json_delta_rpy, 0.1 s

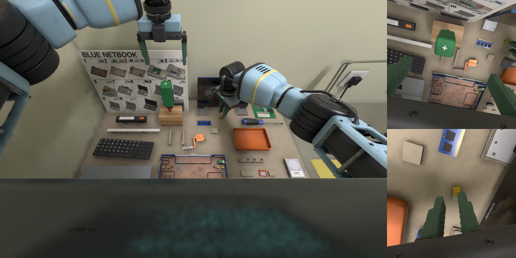R 592 -140 876, -1 1 -100, 87 49 0, 20. L 579 90 1143, 0 0 -100, 0 -100 0, 110. Base. Head 0 54. Camera 107 0 1417, 58 0 -81, 0 -100 0

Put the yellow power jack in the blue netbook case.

{"right": {"position": {"x": 1.2, "y": -0.1, "z": 0.4}, "rotation": {"roll": 0.0, "pitch": 0.0, "yaw": -3.6}}}
